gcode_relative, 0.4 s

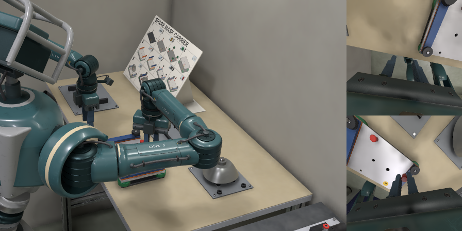R 419 -126 100, 1 -1 -100, 46 -89 1, 16. L 391 143 91, 0 0 -100, -40 -91 0, 43. Base. Camera -585 -1004 1002, 68 54 -50, 65 -76 6

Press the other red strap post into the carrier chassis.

T1 G91 G1 X-34.4 Y103.5 Z1.7 A-0.6 B-0.1 C10.9 S0.0
